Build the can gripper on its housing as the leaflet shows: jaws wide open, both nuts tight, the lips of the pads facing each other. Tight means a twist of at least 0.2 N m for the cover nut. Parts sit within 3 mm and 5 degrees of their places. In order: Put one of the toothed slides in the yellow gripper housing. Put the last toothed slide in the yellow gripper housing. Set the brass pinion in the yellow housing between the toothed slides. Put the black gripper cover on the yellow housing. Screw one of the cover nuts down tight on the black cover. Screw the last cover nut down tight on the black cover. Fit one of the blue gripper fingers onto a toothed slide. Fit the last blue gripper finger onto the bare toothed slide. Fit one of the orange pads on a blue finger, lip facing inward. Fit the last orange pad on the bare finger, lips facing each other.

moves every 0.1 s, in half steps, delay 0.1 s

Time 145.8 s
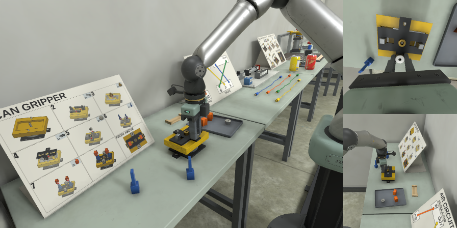C524 R515592402500600500551500586023e586484429

hold
R500500500500510500500
R500500500500550500500
R500500500500594500500e501482470
R500500500500612500500
R500500500500616500500
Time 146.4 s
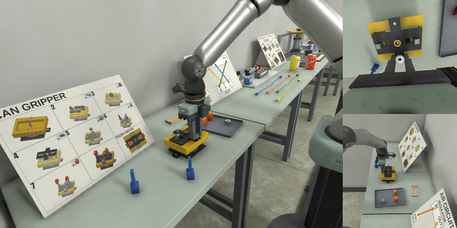C524 R515592402500600500579500561023e586482425

R500500500500616500500
R500500500500616500500
R500500500500616500500e497486464
R500500500500616500500
R500500500500614500500
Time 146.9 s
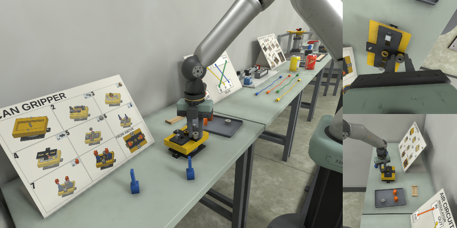C524 R515592402500600500589500455023e585477414

R500500500500616500500
R500500500500616500500
R500500500500616500500e497496470
R500500500500616500500
R500500500500616500500
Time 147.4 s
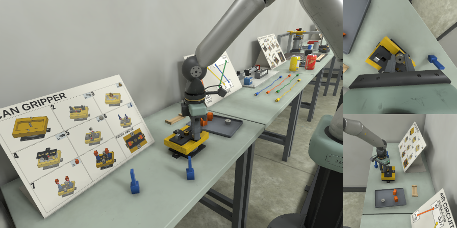C524 R515592402499600500499500400023e584475403

R500500500498614500500
R500500500498614500500
R500500500500616500500
R500500500500616500500e495500472
R500500500500616500500
